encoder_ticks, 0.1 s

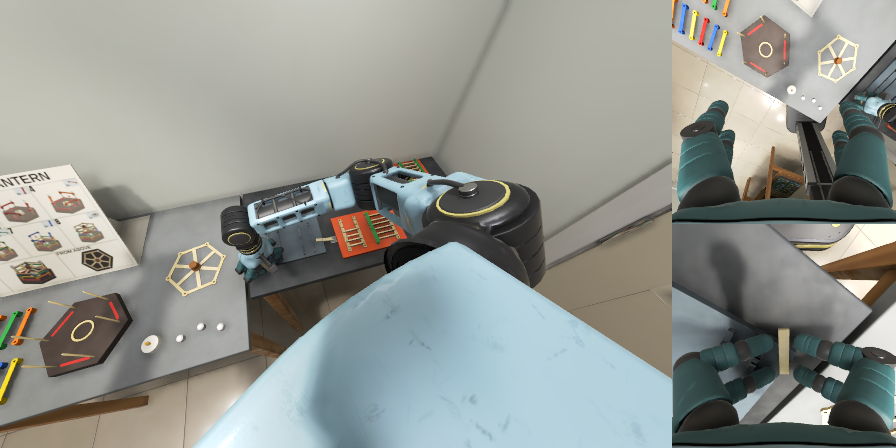R joints 51 30 -79 93 56 -83 -30, 435 -97 805, 0 0 -100, -4 100 0, 17, tips 19 -17 109, 19 17 109, -19 17 109, -19 -17 109. L joints 98 40 -70 76 -90 115 -53, 533 250 1180, 0 0 -100, 0 -100 0, 112, tips 19 66 131, 19 -66 131, -19 -66 131, -19 66 131. Torso joints 744. Base. Head -47 57. Camera 103 -51 1431, 38 -40 -84, -73 -69 0
2634,2392,1151,3109,2689,1107,1704,17,19,-17,109,19,17,109,-19,17,109,-19,-17,109,3158,2504,1251,2914,1022,3360,1445,112,19,66,131,19,-66,131,-19,-66,131,-19,66,131,744,0,0,2048,1517,2691

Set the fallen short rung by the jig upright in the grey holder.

2640,2402,1157,3129,2697,1094,1708,18,19,-17,109,19,17,109,-19,17,109,-19,-17,109,3158,2505,1251,2915,1022,3360,1446,112,19,66,131,19,-66,131,-19,-66,131,-19,66,131,744,0,0,2048,1518,2691
